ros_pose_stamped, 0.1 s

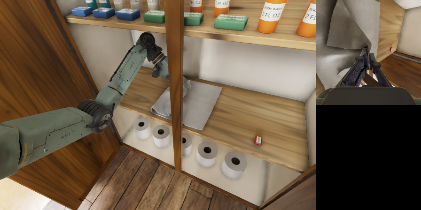R 583 -527 88, -51 -47 -72, -52 -49 69, 5. Camera 49 -303 563, 69 -13 -71, -28 -95 -10
pose: {position: {x: 0.5825, y: -0.5267, z: 0.0878}, orientation: {x: 0.851, y: -0.368, z: -0.149, w: 0.343}}
gripper: {position: 0.0046}

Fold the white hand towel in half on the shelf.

pose: {position: {x: 0.5619, y: -0.5452, z: 0.0617}, orientation: {x: 0.865, y: -0.373, z: -0.132, w: 0.309}}
gripper: {position: 0.0000}
